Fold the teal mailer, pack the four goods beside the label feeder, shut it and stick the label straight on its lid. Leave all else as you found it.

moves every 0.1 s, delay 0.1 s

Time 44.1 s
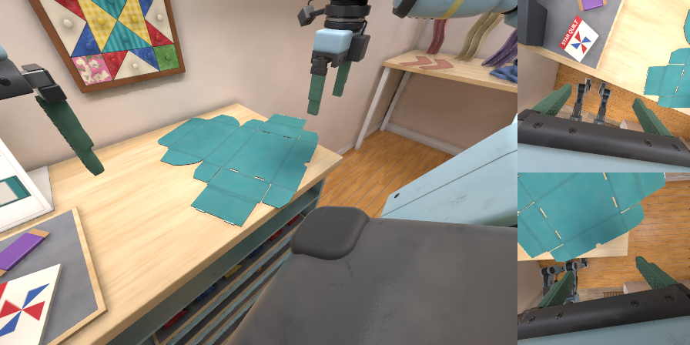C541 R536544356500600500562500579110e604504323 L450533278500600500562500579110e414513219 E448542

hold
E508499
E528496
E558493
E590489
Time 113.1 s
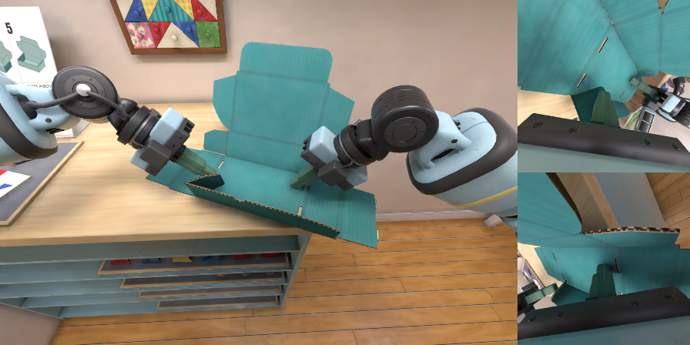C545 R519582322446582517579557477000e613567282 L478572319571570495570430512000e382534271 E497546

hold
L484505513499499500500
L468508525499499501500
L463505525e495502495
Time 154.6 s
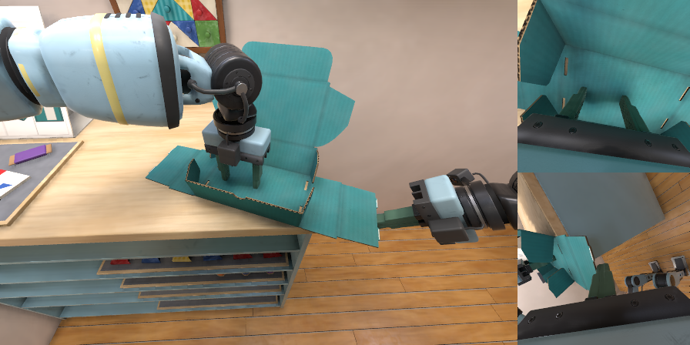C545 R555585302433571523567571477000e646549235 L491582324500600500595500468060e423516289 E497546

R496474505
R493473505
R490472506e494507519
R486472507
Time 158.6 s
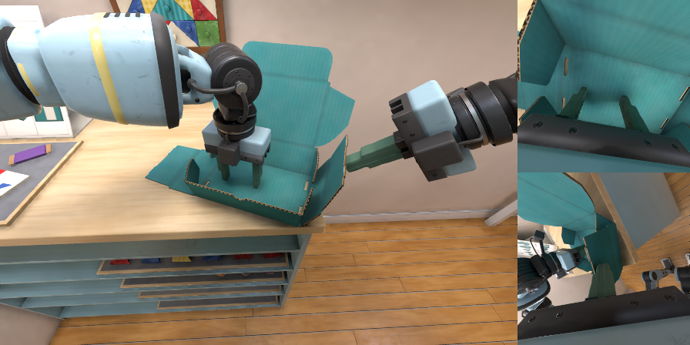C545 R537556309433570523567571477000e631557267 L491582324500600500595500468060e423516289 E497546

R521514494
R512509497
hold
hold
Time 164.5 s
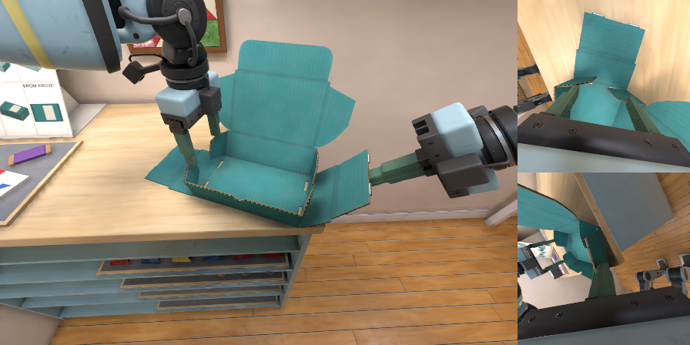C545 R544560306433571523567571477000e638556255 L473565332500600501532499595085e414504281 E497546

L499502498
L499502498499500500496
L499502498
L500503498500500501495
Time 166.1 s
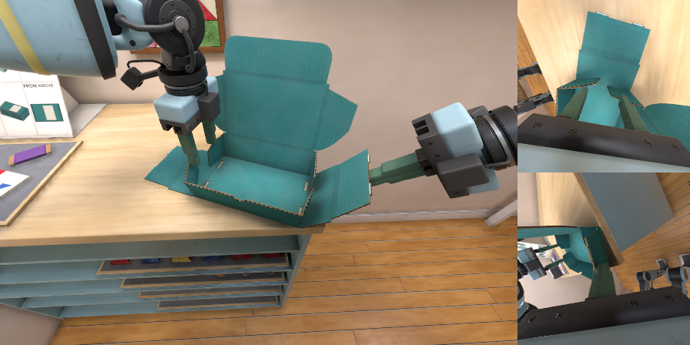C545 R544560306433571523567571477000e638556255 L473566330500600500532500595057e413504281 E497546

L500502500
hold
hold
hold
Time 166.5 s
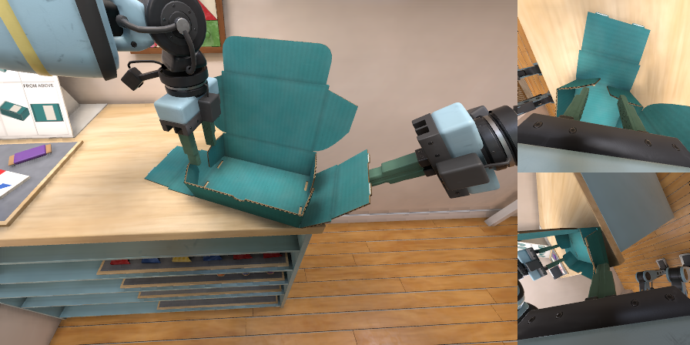C545 R544560306433571523567571477000e638556255 L473567330499600501532500595053e413504281 E497546

L499502501
L498502502
L498502502501500499500
L499502501502500499497
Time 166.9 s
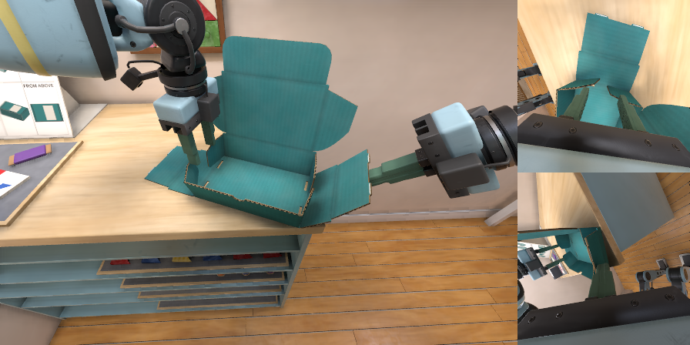C545 R544560306433571523567571477000e638556256 L472567330500600501532499595053e413504281 E497546

L500503501502500499500
L500502501501500499497
L500502501501500499500
L500502501502500500496
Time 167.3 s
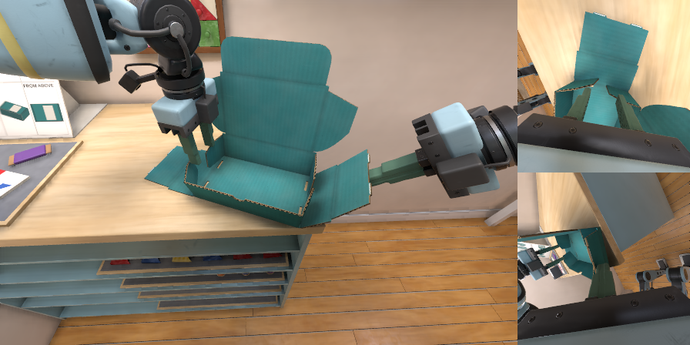C545 R544560306433571523567571477000e638556255 L472567330501600504532496595046e411505281 E497546

L500502501502500500500
L500501501501500500496
L500501501501500499500
L501501501
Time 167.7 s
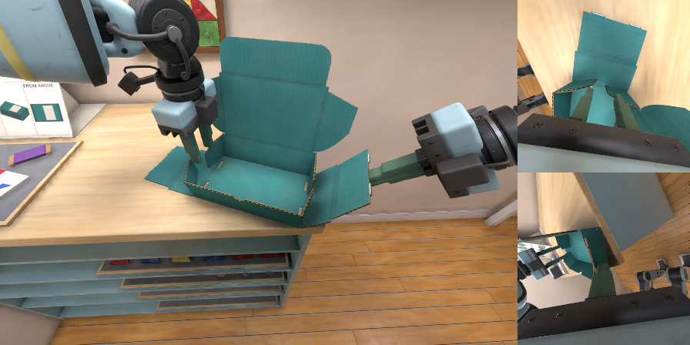C545 R544560306433571523567571477000e638556255 L472568331502600506532494595038e411504280 E497546

L500501501501500500500
hold
hold
R500501499500500500514
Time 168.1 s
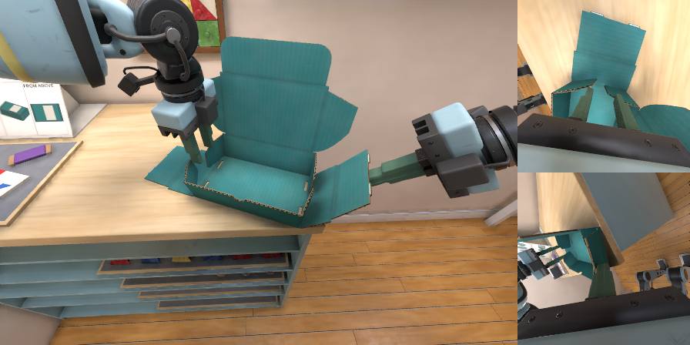C545 R544560306433571523567571477000e638556255 L472568331502600507532492594038e410504280 E497546

R500502497500500500526
R499502498
R496500500499500498522
R493498503498500497500
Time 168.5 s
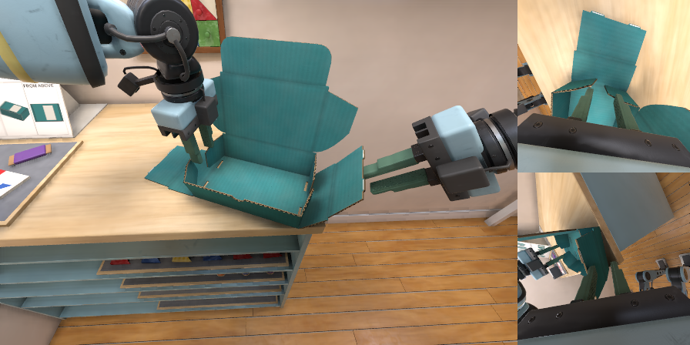C545 R544561306434571523567570477033e638556255 L472568331502600507532492594038e410504280 E497546

R490496504499500496516
R490496504499500497500
R491497503499500497500
R492498503
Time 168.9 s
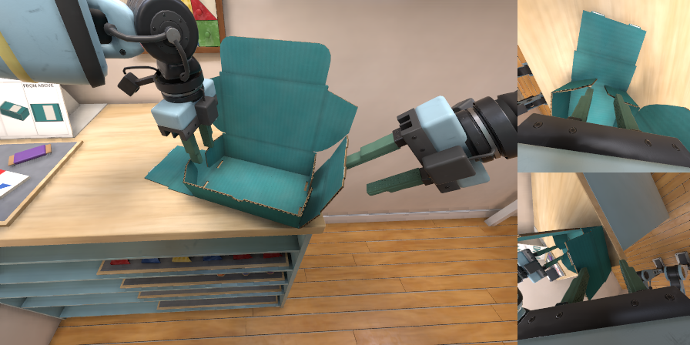C545 R540559307437575522571566476056e634557263 L472568331502600507532492594038e410504280 E497546

R491498503499500498510
R491499503499500497500
R490500504499500496500
R490500504499500495500
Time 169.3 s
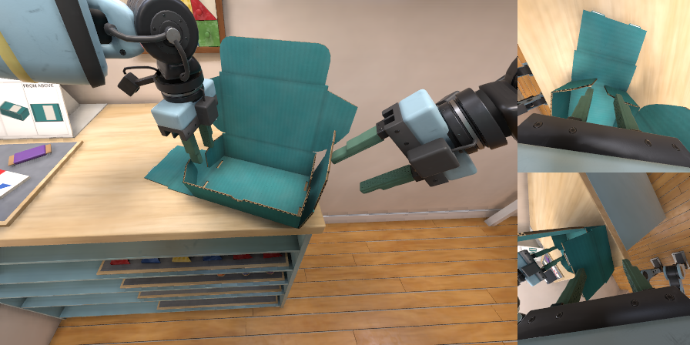C545 R536559308440578521573563475066e629557269 L472568331502600507532492594038e410504280 E497546

R491500503498500495500
R491500503498500496500
R492500503499500496500
R492500503499500496500
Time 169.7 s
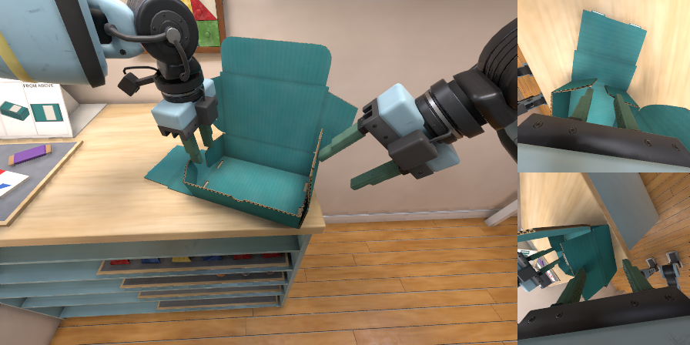C545 R532559310446582519577557473066e623555276 L472568331502600507532492594038e410504280 E497546

R492500503498500495500
R492501503497500494500
R492502503497500492500
R492504503497500491500
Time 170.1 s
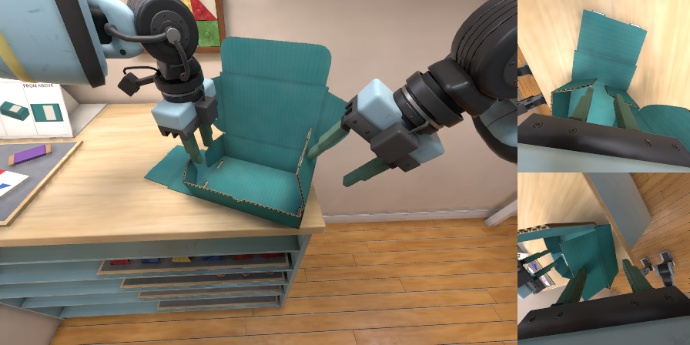C545 R529559311453587516582550472066e617553282 L472568331502600507532492594038e410504280 E497546

R492505503497500491500
R492506503497500491500
R494506503497500491500
R496504501
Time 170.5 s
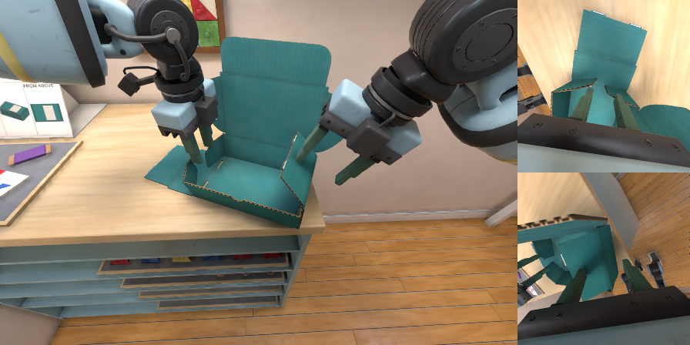C545 R525560312465593512588537470066e610550288 L472568331502600507532492594038e410504280 E497546

hold
R500501500
hold
R500501500500499499500
R498502501499500497500e496494503
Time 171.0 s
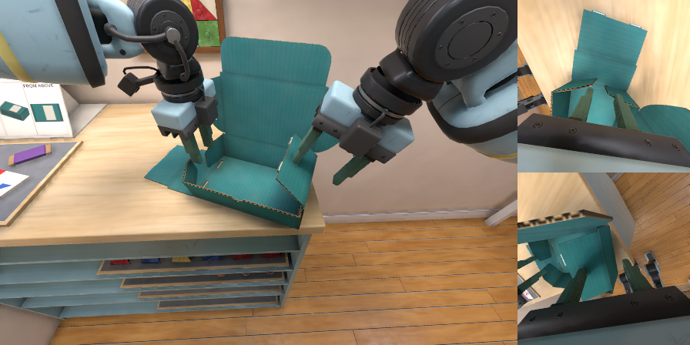C545 R525561312467594512589535469066e607549289 L472568331502600507532492594038e410504280 E497546

R495504502498500495500
R494504502498500494500e491488506
R494504502498500494503
R495503501498500494503e491487505
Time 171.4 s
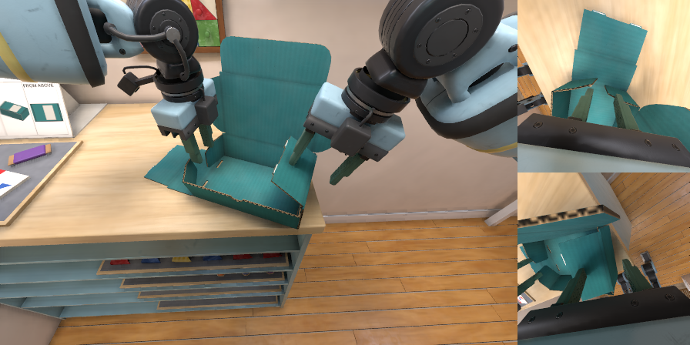C545 R523562313473596510591529469066e604546291 L472568331502600507532492594038e410504280 E497546

R496504502497500494503e493487504
R496504502498500495495
R496504502498500495484e492490504
R497504501498500495500
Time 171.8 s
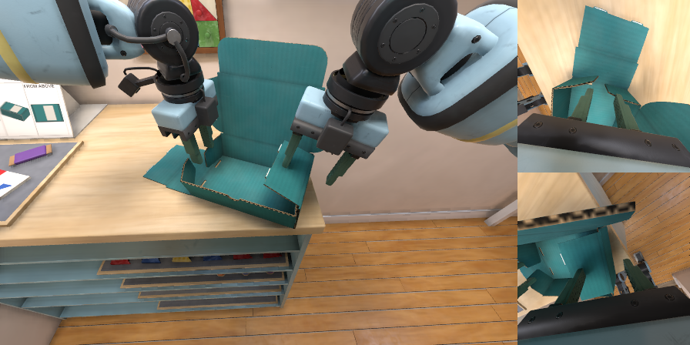C545 R521564313481598507593520468064e600541293 L472568331502600507532492594038e410505280 E497546

R497505501498500495500e492489503
R496505502498500495500
R496505502499500495500e491489503
R497506501499500496500
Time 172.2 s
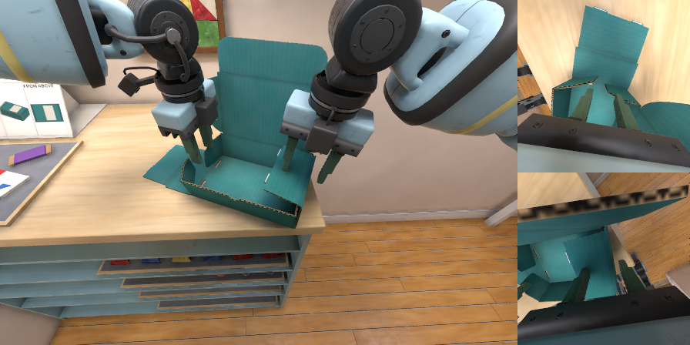C545 R520565314488599504594513467053e597537295 L472568331502600507532492594038e410505280 E497546

R499506501498500496500e496492501
R499507501498500496500e496492501
R499507501499500497500e498492500
hold
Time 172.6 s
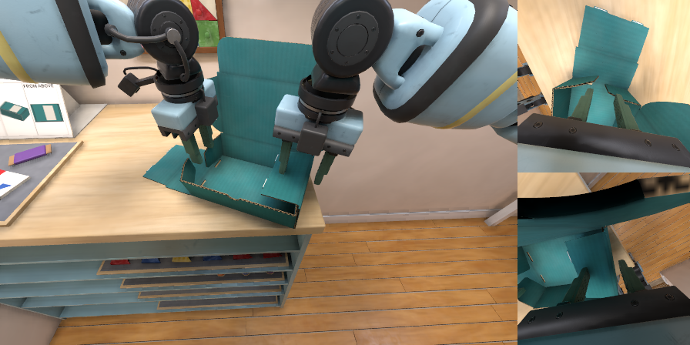C545 R519566314494600502594507467053e595532295 L472568331502600507532492594038e410504280 E497546

hold
hold
hold
R499504500499501498495
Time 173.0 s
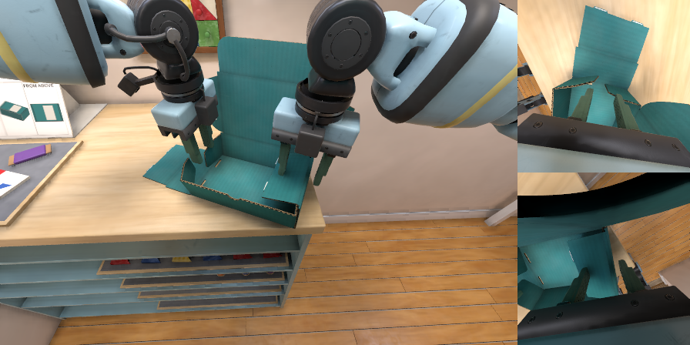C545 R519567314495600502594506467053e594531295 L472568331502600507532492594038e410504280 E497546

R499506500499501496500
R499506500499501496500
R499506500499501496496
R499506500
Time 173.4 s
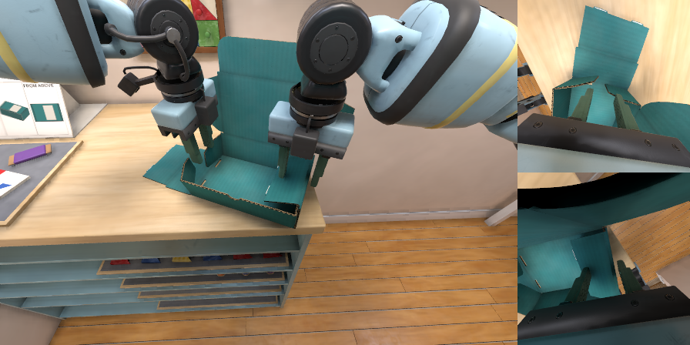C545 R518569314499600501594501466044e592531296 L472568331502600507532492594038e410504280 E497546

R500506500499500499500
R501507500
R501507500499500500496
R501507500
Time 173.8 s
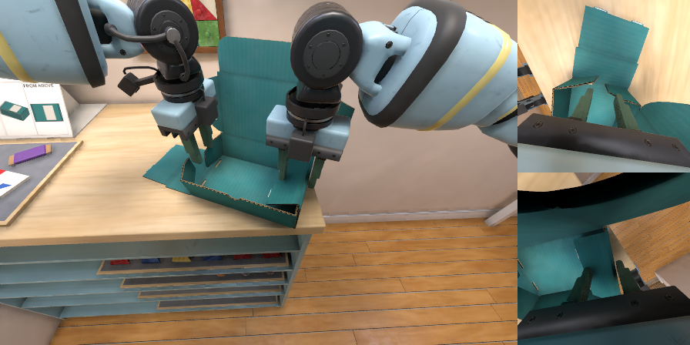C545 R518570314500600500594500466042e591531297 L472568331502600507532492594038e410504280 E497546

R501508499
R501509499
R501509499500500499496
R502509499
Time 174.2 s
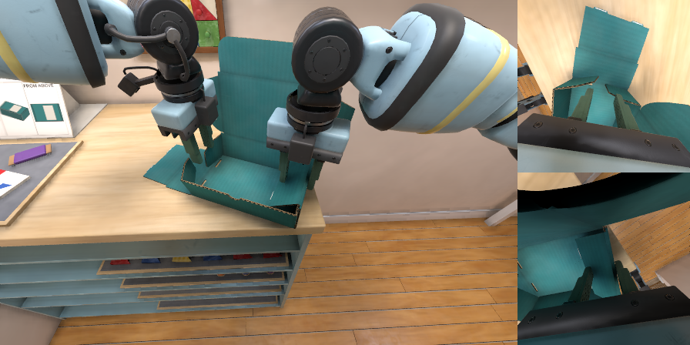C545 R518571314500600500594500465040e592532297 L472568331502600507532492594038e410504280 E497546

R502509499
R502510499
R502511499499500499490
R502512499
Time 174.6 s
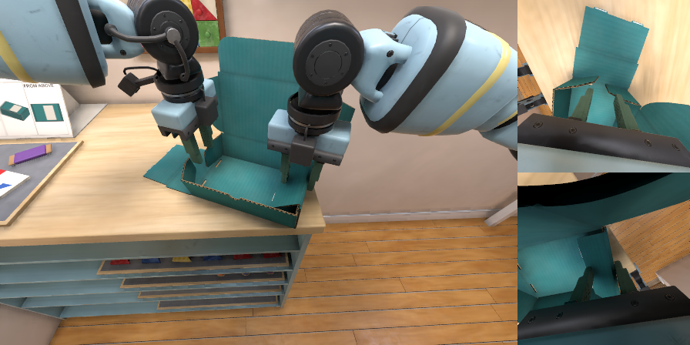C545 R519572314500600501594500465037e592533296 L472568331502600507532492594038e410505280 E497546

R502513499
R502513499499500499495
hold
hold
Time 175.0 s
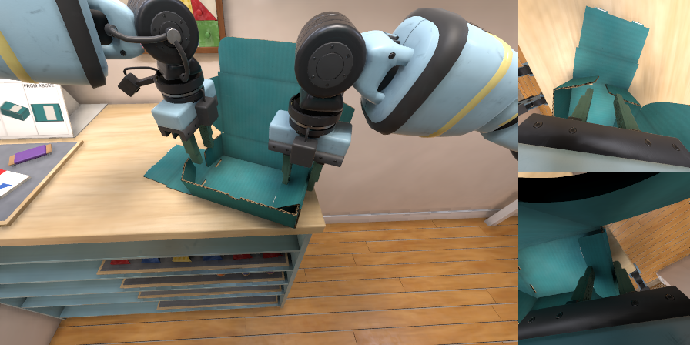C545 R519572314500600501594501465035e593533296 L472568331502600507532492594038e410505280 E497546

hold
hold
hold
hold
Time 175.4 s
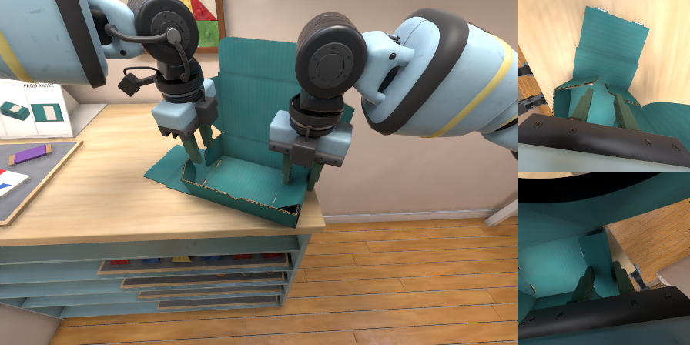C545 R519572314500600501594501465035e593533296 L472568331502600507532492594038e410505280 E497546

hold
R501512500 L500497501499500500500
L500493502498501500500
L500491503497502500500
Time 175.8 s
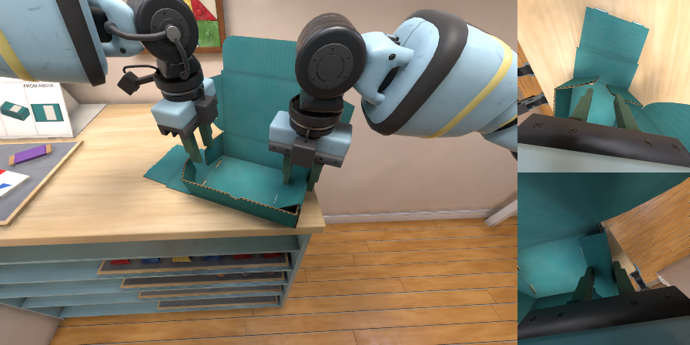C545 R519572314500600501594501465034e593533296 L472567331502600507532493594038e410504280 E497546

L500493502496503501540
L498496502496505502540
L496498501496507502537
L496500500
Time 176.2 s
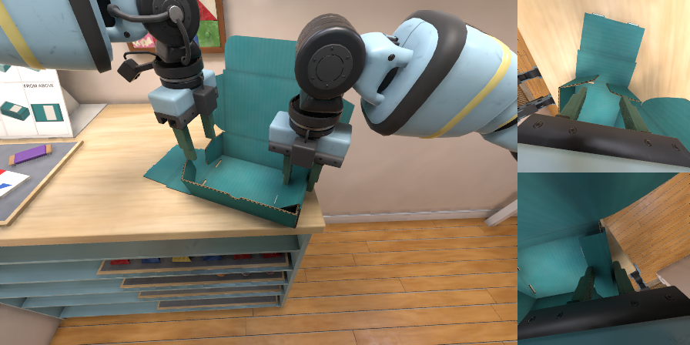C545 R519573314500600501594501465034e593533296 L471564332500600501538499593067e412504281 E497546

hold
L499501501500500500500
hold
hold
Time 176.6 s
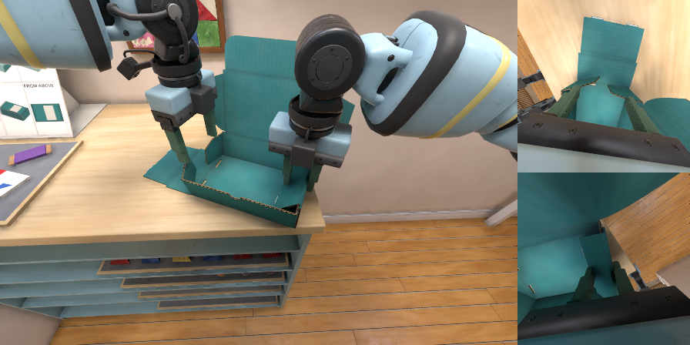C545 R519573314500600501594501465033e593533296 L471564331500600500540500591082e412505281 E497546

L500503502500501500500
L500506503
R501510500 L500506502
L500505501
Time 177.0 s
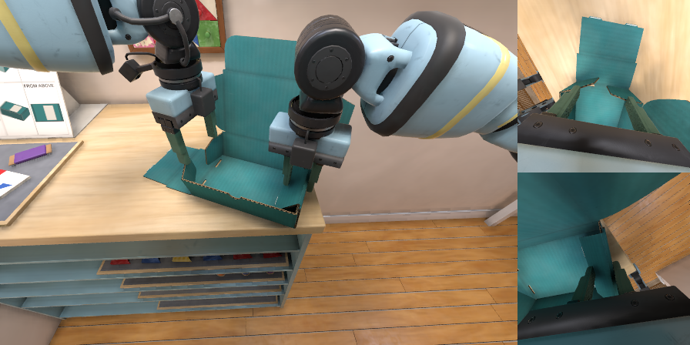C545 R519573314500600501594500465033e593533296 L471565332500600500541500591082e412505282 E497546

L500504500
hold
hold
R500507500499500499508
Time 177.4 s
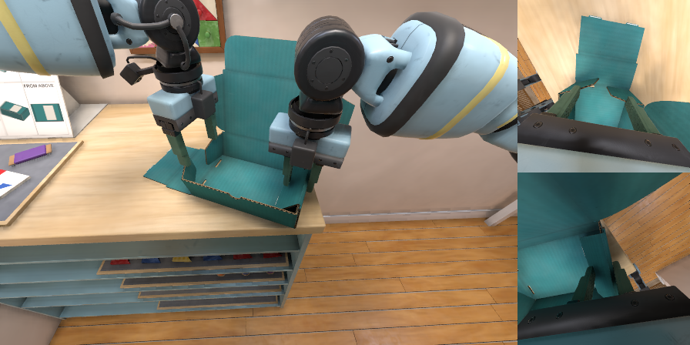C545 R519573314500600501594500465033e593533296 L471566332500600500541500591082e412506282 E497546

R499505501
R498501501
R499496501499500500505 L501502500
R499494501
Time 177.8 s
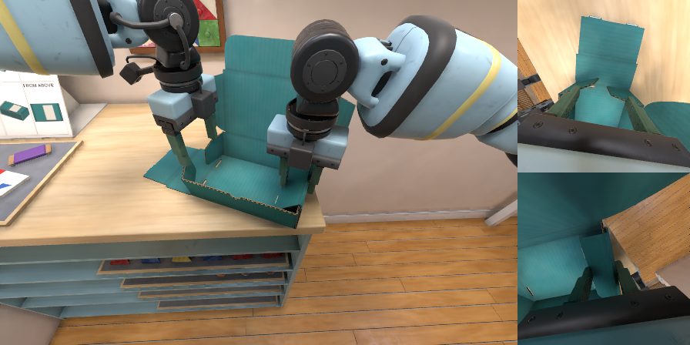C545 R519574314501600500594499465046e592534296 L471566331500600500541500591082e412506281 E497546

R499495501
R499496500
R499496500
R499497501 L500502500
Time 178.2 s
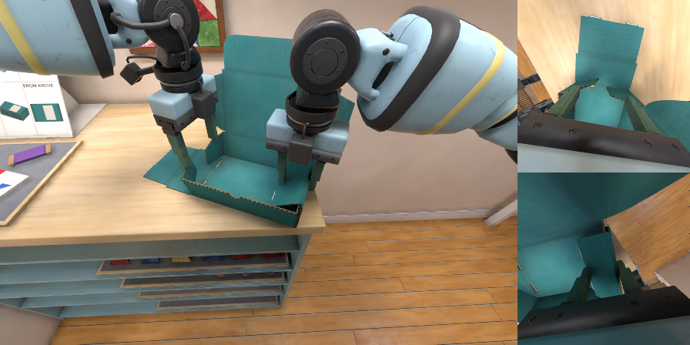C545 R518571314500600499594499465046e591533297 L471566332500600500541500591082e412506282 E497546

R500499501
hold
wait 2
R500500500
R500500499
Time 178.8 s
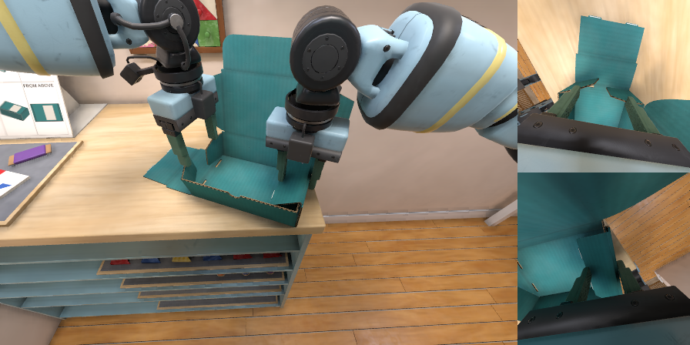C545 R518571314500600500594499465046e591532297 L471566332500600500541500591082e412506282 E497546

hold
hold
hold
L500502500500500500496
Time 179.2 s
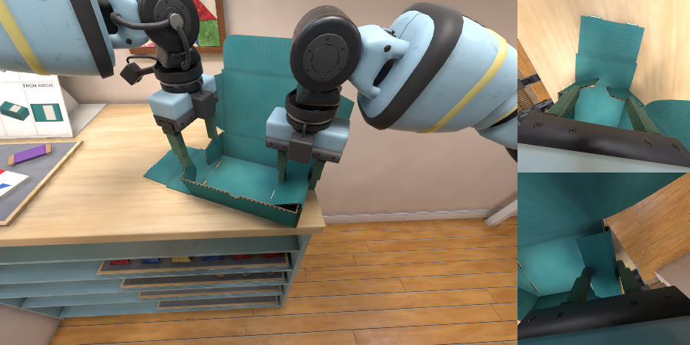C545 R518571314500600500594499465046e591532297 L471566332500600500541500591082e412506282 E497546

L500503500
L499503500499500500496
hold
hold
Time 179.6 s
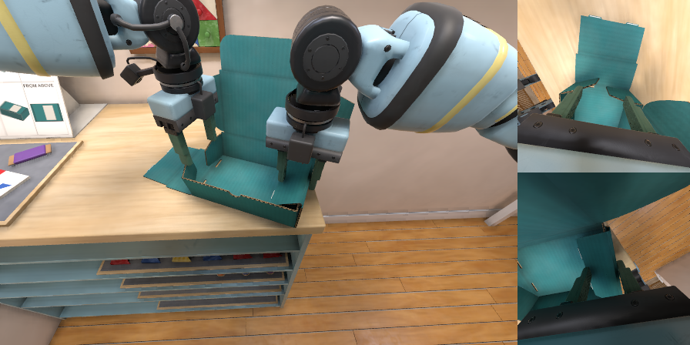C545 R518571314500600500594499465046e591532297 L471566332500600500541500591074e412506282 E497546

L500503500500500501496
hold
hold
L500503500500500500496
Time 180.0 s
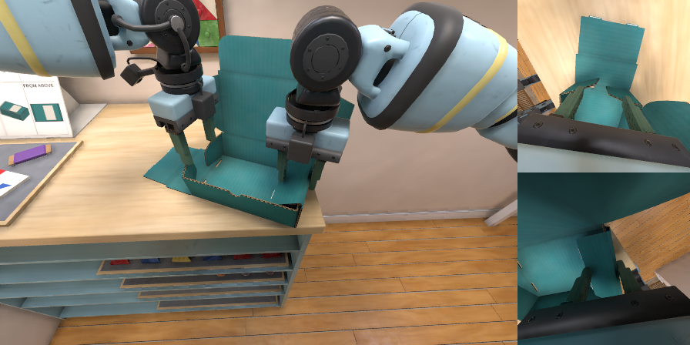C545 R518571314500600500594499465046e591532297 L470566332500600500541500591069e412506282 E497546

hold
L500503500499500500497
L500504500
L500504500500500500500
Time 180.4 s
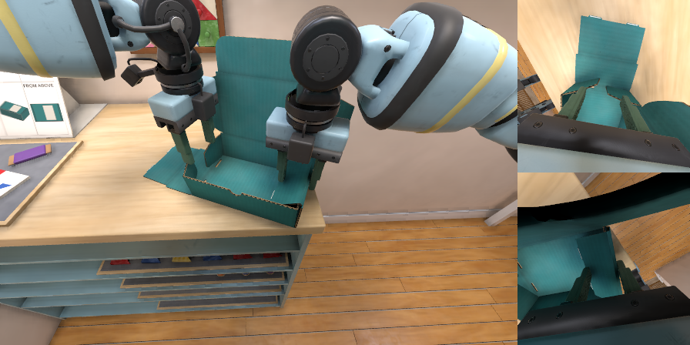C545 R518571314500600500594499465046e591532297 L470567332500600500541500591062e412506282 E497546

L500504500500500500496
hold
L500504500
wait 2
R500501500500500500494
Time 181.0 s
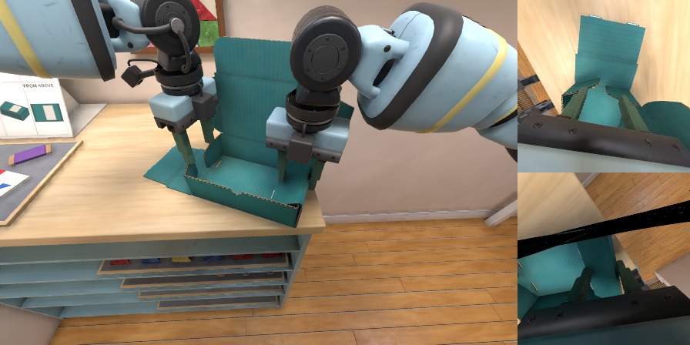C545 R518571314500600500594499465046e591532297 L471567332500600500541500591057e412506282 E497546

R500503500
R501504500
R501505499
R501505499500500500494
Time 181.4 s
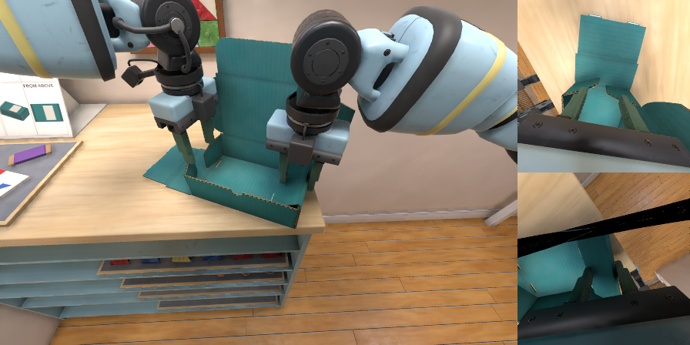C545 R518572314500600500594500465041e592533297 L471567332500600500541500591058e412506282 E497546

R501505500
R501505500
R501504500
R501504500500500500496
